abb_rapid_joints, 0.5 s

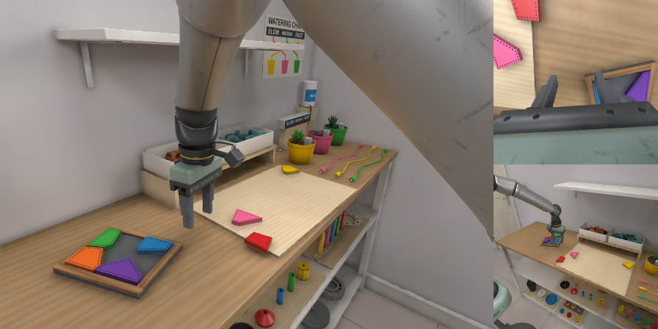R joints -28 44 -49 99 39 55 132, 571 -54 85, 1 0 -100, -21 98 0, 57. Torso joints 500. Base. Camera 178 301 401, 57 -74 -36, -79 -62 3
MoveAbsJ [-28.3,43.8,-48.5,99.1,39.4,55.2,132.2], vmax, fine, tool0;
g_MoveTo 56.9;
Set_torso [500.5];
Set_base [0.0,0.0,0.0];

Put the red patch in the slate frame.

MoveAbsJ [-23.5,39.2,-51.2,110.6,40.1,50.1,127.1], vmax, fine, tool0;
